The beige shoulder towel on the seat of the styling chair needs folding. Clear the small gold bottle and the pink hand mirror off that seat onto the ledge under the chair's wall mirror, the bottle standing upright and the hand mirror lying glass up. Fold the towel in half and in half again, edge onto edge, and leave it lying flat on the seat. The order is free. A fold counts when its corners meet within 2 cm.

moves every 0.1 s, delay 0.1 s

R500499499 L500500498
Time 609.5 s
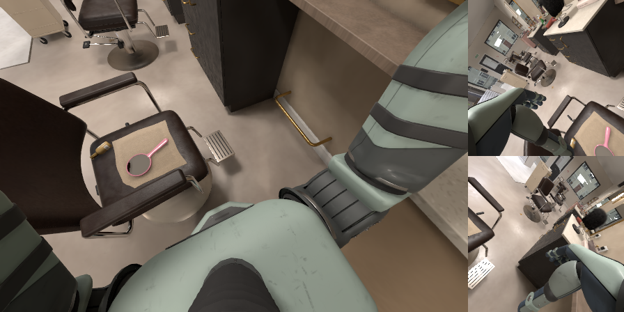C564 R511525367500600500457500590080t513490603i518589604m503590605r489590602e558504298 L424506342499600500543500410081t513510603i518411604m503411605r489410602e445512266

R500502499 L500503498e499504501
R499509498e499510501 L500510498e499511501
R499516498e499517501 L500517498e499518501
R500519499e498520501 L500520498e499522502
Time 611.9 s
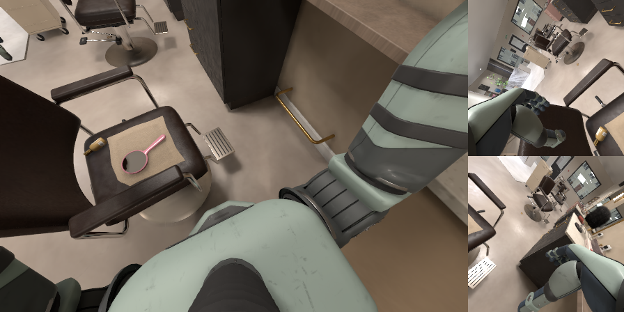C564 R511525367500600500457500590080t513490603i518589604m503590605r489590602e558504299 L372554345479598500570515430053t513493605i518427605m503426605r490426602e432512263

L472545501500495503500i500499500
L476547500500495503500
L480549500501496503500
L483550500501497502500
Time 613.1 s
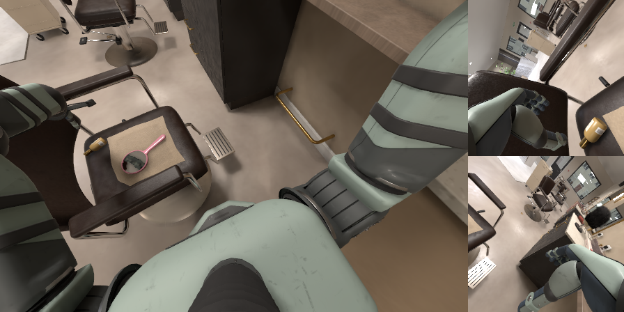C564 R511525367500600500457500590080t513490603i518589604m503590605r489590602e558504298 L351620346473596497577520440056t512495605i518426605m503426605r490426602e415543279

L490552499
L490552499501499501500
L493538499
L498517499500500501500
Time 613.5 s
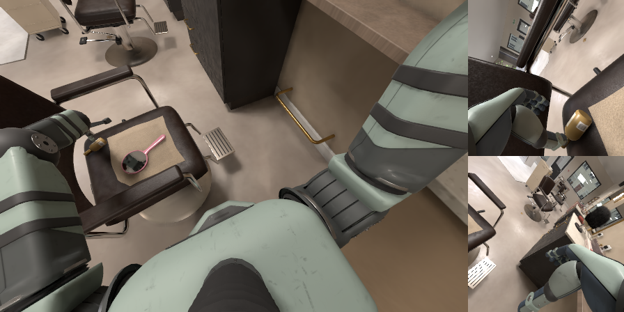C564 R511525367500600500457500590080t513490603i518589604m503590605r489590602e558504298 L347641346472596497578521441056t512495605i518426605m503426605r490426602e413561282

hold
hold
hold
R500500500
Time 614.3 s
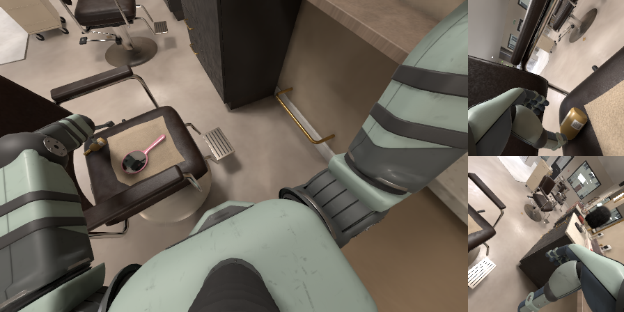C564 R511525367500600500457500590080t513490603i518589604m503590605r489590602e558504298 L347642346471596497578522441056t512495605i518426605m503426605r490426602e413562283

L500501499501500499500
L499509497503505496500
L497519496506510494500
L495525497505508495500
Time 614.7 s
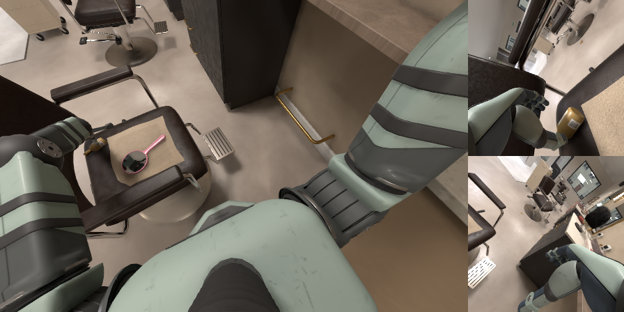C564 R511525367500600500457500590080t513490603i518589604m503590605r489590602e558504298 L347646345476597503574521436056t512495605i518426605m503426605r490426602e409562280

L495527498502504497500
L496522500
L497516500
L499508500501500500500
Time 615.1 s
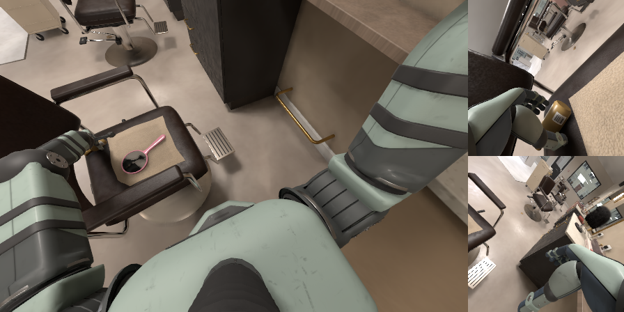C564 R511525367500600500457500590080t513490603i518589604m503590605r489590602e558504298 L345656345479598505572520434056t512495605i518426605m503426605r490426602e407572279

L500502499
L500499499
Lt500499500i500502500m500502500r500502500
Lt500496500i500505500m500505500r500505500
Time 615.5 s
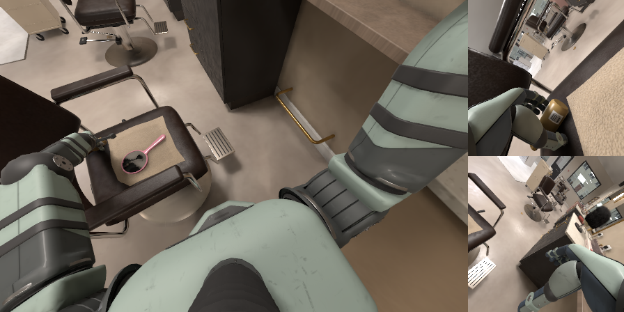C564 R511525367500600500457500590080t513490603i518589604m503590605r489590602e558504299 L345657346479598506572520434055t512495605i518427605m503427605r490427602e407574279

Li500505500r500505500
Lt500496500i500505500m500505500r500505500
Lt500496500i500505500m500505500r500505500
Lt500496500i500505500m500505500r500505500
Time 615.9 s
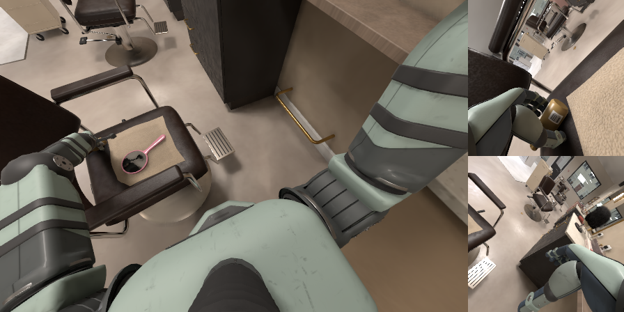C564 R511525367500600500457500590080t513490603i518589604m503590605r489590602e558504299 L345657346479598506572520434043t512490605i518434605m504434605r490433602e407574279

Lt500496500i500505500m500505500r500505500
Lt500496500i500505500m500505500r500505500
Lt500496500i500505500m500505500r500505500
Lt500496500i500505500m500505500r500505500
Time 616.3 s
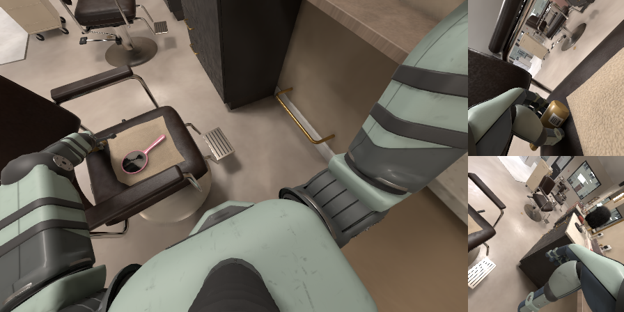C564 R511525367500600500457500590080t513490603i518589604m503590605r489590602e558504299 L345657346479598506572520434034t513486605i518439605m504439605r490439602e407574279

Lt500495500i500505500m500505500r500505500
Lt500499500i500501500m500501500r500505500
Lt501491498i500503499m500501499r500504500
Lt501482496i500508498m500503498r500502499
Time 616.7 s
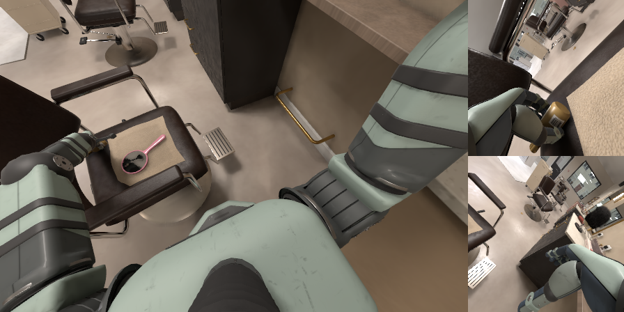C564 R511525367500600500457500590080t513490603i518589604m503590605r489590602e558504299 L345657346479598506572520434032t513485605i518441605m504441605r490443602e407573279

Lt501477494i500511497m500505498r500503499
hold
Lt500478494i499513496m500507498
hold
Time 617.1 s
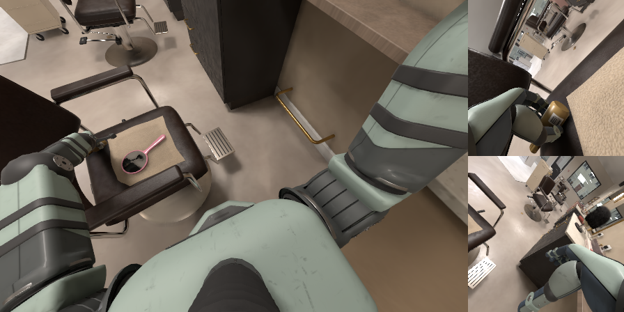C564 R511525367500600500457500590080t513490603i518589604m503590605r489590602e558504299 L345657346479598506572520434029t513483604i518441605m503442605r489443602e407574279

Li500513497
hold
hold
hold
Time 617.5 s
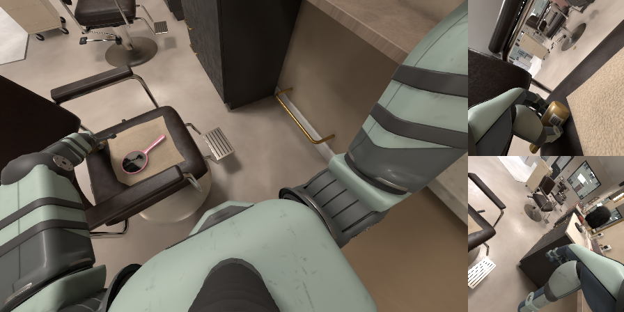C564 R511525367500600500457500590080t513490603i518589604m503590605r489590602e558504298 L345657346479598506572520434028t513483604i518442605m503442605r489443602e407574279

hold
hold
hold
hold
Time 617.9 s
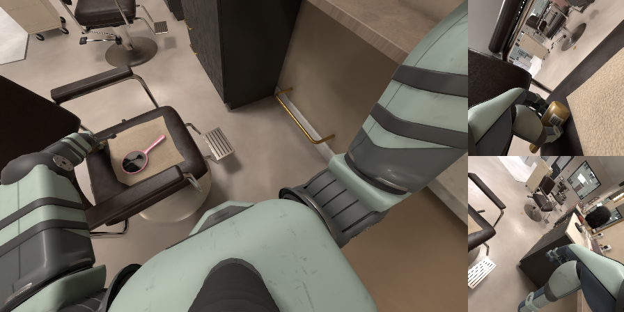C564 R511525367500600500457500590080t513490603i518589604m503590605r489590602e558504299 L345657346479598506572520434028t513483604i518442605m503442605r489443602e407574279

L501498499
L502494500
L503489501
L509482503
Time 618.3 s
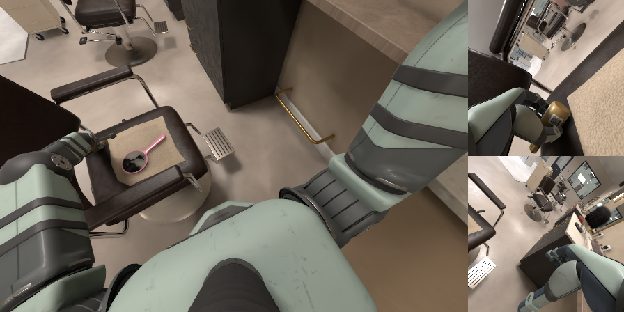C564 R511525367500600500457500590080t513490603i518589604m503590605r489590602e558504298 L345655346479598506572520434028t513483604i518442605m503442605r489443602e407571279

L515479503
L520476504
L520477504
L513484503
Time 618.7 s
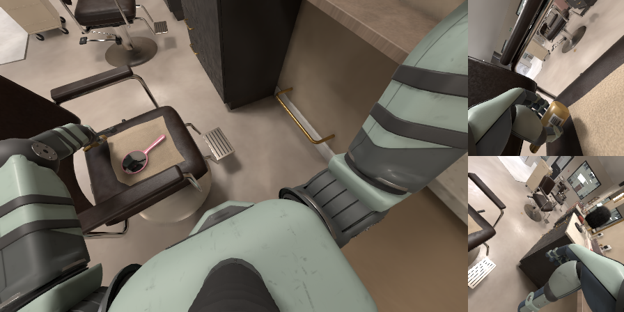C564 R511525367500600500457500590080t513490603i518589604m503590605r489590602e558504298 L353645348478597506572520434028t513483604i518442605m503442605r489443602e410560280

hold
hold
Lt499478494r501504499
R498500500t500502501i500498501m500498500r500498500 L504498499
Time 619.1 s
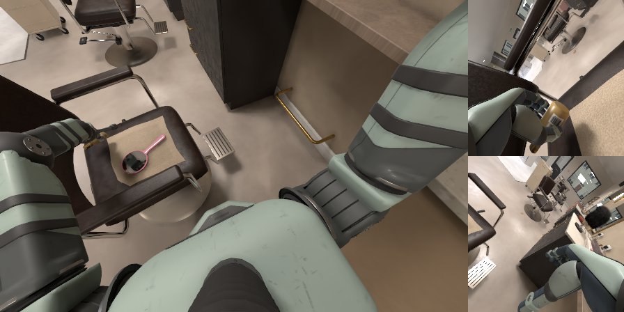C564 R511525367500600500457500590080t513490603i518589604m503590605r489590602e558504298 L354645348479598506572520434028t513483604i518442605m503442605r490443602e410559280

R486505509501499499500t500505501i500495501m500495500r500495500e486500504 L520495498
R473510518502497498500t500508501i500492501m500492500r500492500e474503510 L537491498
R467513523502496498500t500510500i500491500m500490500r500490500e467507516 L546491498499500499500
R466513524502496499500t500510500i500490500m500489500r500490500 L549493498498499498500
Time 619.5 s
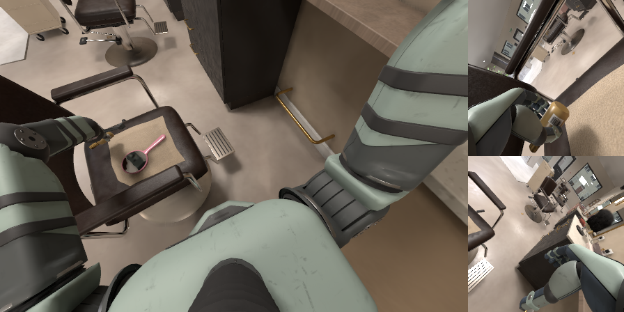C564 R501529374503600502453500588070t513498605i518580605m503582605r490581602e549505302 L367642347479598506573519434028t512483604i518442605m503442605r490443602e416551282

R467514523502497498500t500505500i500496500m500495500r500495500 L550496497496498498500
R467516522502497498500i500499500m500499500r500496500 L552498497495498498500
R468519521503496498500t500511500i500495500m500498500 L552500497495498498500
R469522519503495497500t500502500i500499500m500498500r500499500 L552500497495497497500
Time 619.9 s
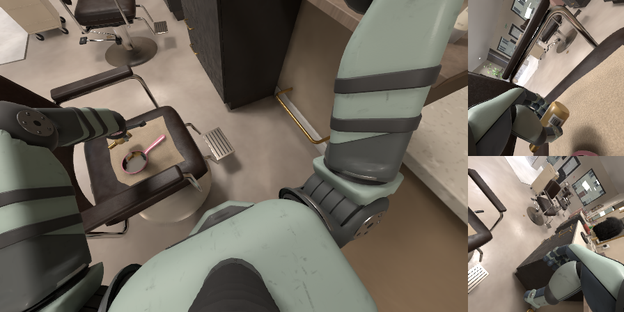C564 R487536384506600505449499586058t513505605i518575605m503576605r490575602e534511308 L389642346482598499575513435028t512483604i518442605m503442605r490443602e426545285

R472525516503494497500t500505500i500497500r500499500 L552499497495497497500
R473529513503494497500t500497500i500501500m500499500 L552500497495498497500
R478534509503494497500t500497500 L552500497495498498500
R482538505504493496500 L551501497495498498500
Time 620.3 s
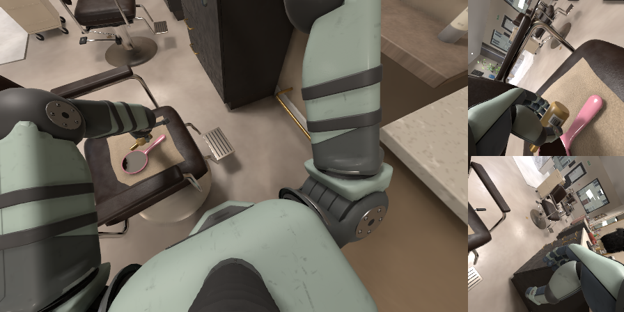C564 R475549390510599509441499581054t513507605i518573605m503574605r490574602e527517313 L411642345486599492578506437028t512483604i518442605m503442605r490443602e438543288

R488540501504493496500 L545507498495498498500e519511507
R491542497504493497500 L537514498496498498500e509520508
R493542494503493497500 L523522498e502524507
R496543492503493496500 L510525499499499499500e497528507
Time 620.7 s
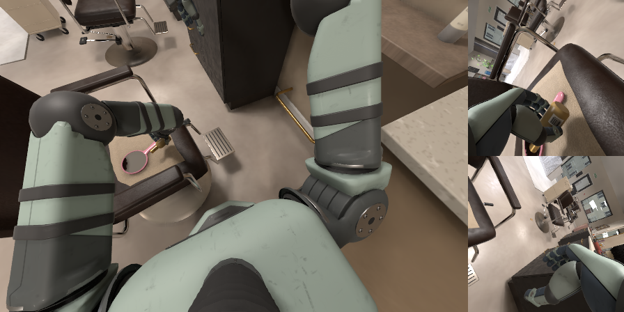C564 R471567390514598516433498574056t513505605i518574605m503574605r490574602e532520318 L427648344489598486579500439028t512483604i518442605m503442605r490443602e444550291

R498543492503494496500 L502521499e496523505
R498542491503494496500 L500514499
R499542490503493496500 L500506499
R499542490504493496500e504514512 L500502499t500484496i499509497m501504499r500503499
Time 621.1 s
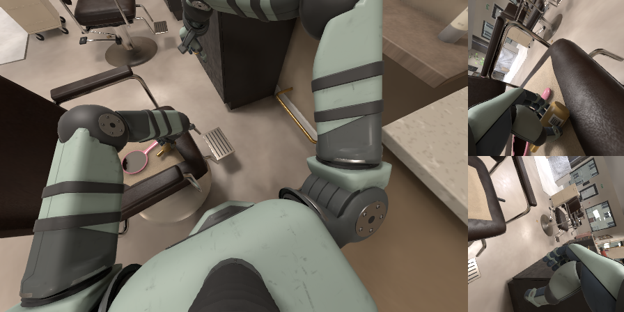C564 R470586387518596522426499567056t513505605i518574605m503574605r490574602e536523322 L428655344489598485580500440028t512483604i518442605m503442605r490443602e443556292

R499543490504493496500 Lt500494499i500503499m500501500r500501500
R499540491503494496500 Lt500501500i500499500m499500500r500499500
R500524494501496498500 Lm500499500
R500508497 Li500499500r500499500
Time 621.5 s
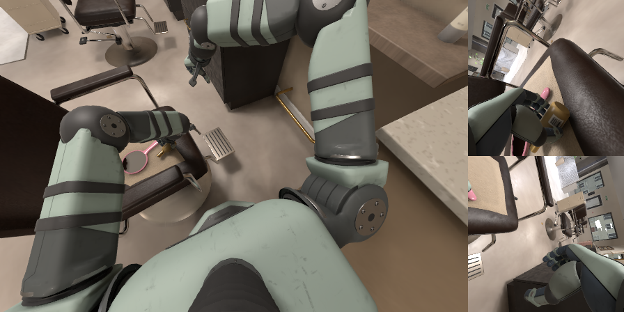C564 R470602384521594527420500560056t513505605i518574605m503574605r490574602e536528326 L428655344489598485580500440032t512486605i518441605m503441605r490442602e443557292

Lt500499500i500499500m500499500r500499500
Lt500502500i500497500m500497500r500497500
Lt500505500i500493500m500493500r500492500
Lt500507500i500492500m500492500r500490500
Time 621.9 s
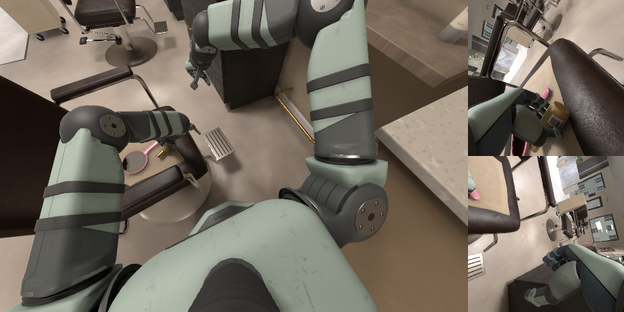C564 R470602384521594527420500560056t513505605i518574605m503574605r490574602e537528326 L428655344489598485580500440040t512489605i518436605m503436605r490436603e443557293

Lt500503500
hold
hold
hold
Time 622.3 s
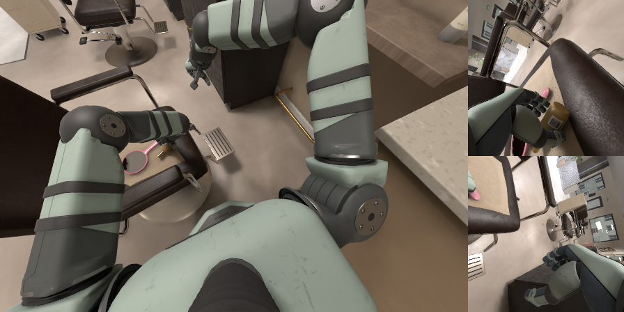C564 R470602384521594527420500560056t513505605i518574605m503574605r490574602e537528326 L428655344489598485580500440046t512491605i518432605m503432605r490431602e443557293

hold
R500498498
hold
hold
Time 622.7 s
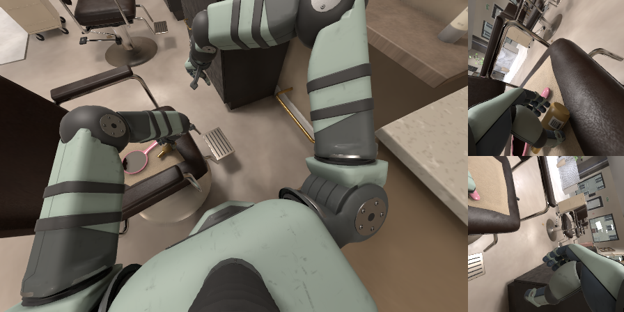C564 R470601384521594527420500560056t513505605i518574605m503574605r490574602e537528326 L428655344489598485580500440046t512491605i518431605m503432605r490431602e443557293

hold
hold
hold
L500484499t500503500i500497500m500496500r500497500
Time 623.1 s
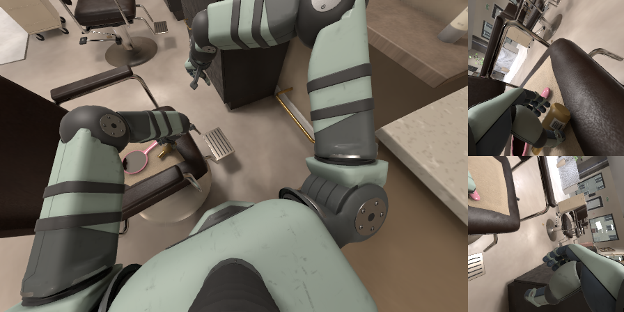C564 R470602384521594527420500560056t513505605i518574605m503574605r490574602e537528326 L428655344489598485580500440047t512491605i518431605m503432605r490431602e443557292

L498468499501501500500t500501500i500498500m500498500r500499500
L490462496501502499500t500504500i500496500m500495500r500496500
R497501496 L481465492501504498500t500506500i500493500m500493500r500493500
R485510485 L466473488502506498500t500510500i500490500m500491500r500490500
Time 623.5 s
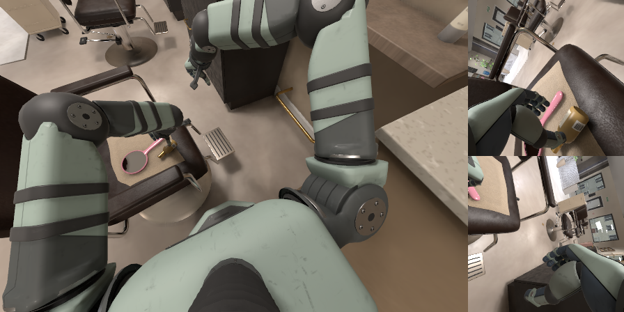C564 R470602383520594527420500560056t513505605i518574605m503574605r490574602e536528326 L423641342490599487578500437055t512494605i518427605m503426605r490426603e437544288

R472520471 L455483484503508497500t500511500i500489500m500490500r500489500
R465525465 L450488482503509497500t500511499i499491500m500489500r500490499
R464525464501500500500 L449489481503509497500t501509499i500492499m500490500r500492500
R466525464 L449489481503509497500i500495499r500494500
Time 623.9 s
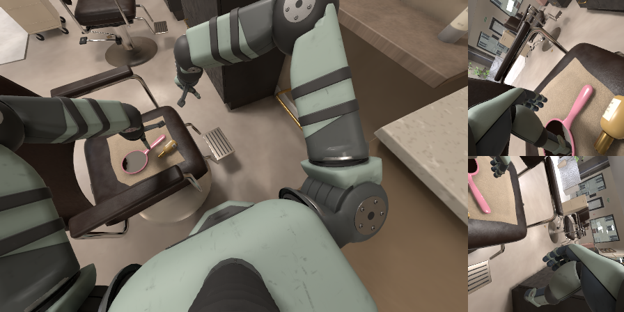C564 R455613368521594528420500560056t513505605i518574605m503574605r490574602e524531324 L401635335493599493568499427081t513508604i518412605m503412606r490412602e420534276

R466525464e464518493 L449489481503509496500
R466525464 L449489482504509496500
R467524465 L449489482503510497500
R468524466 L449488482503510497500e466505461
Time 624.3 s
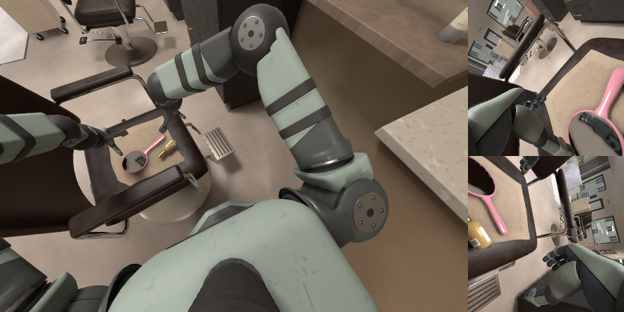C564 R440624353521594528420500560056t513505605i518574605m503574605r490574602e509538320 L379630327498600498557499418081t513510603i518411604m503410606r490410602e403531260

R469524468 L454489483503509497500
R471524470e469529486 L471493489502505499500
R473524472e473533488 L490497496
R476524474e477536489
